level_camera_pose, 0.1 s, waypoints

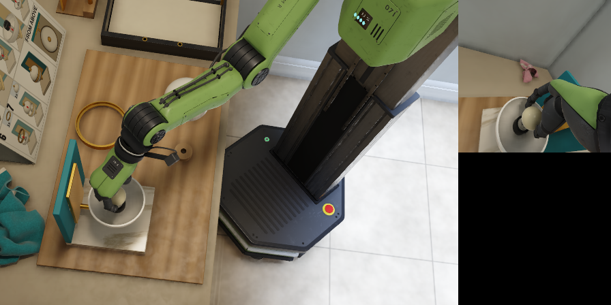R -80 1176 408, 0 100 0, -69 0 -72, 14, tips -4 25 124, 35 64 125, 7 45 69, -10 42 62. Base. Camera 1357, 14 90 41, 99 -15 0
R480794352500600500431500428014t500500500i500500500m500500500r500500500 B500500500

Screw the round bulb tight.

R480794352500600500430500428000t509506500i494493498m500500499r500500499
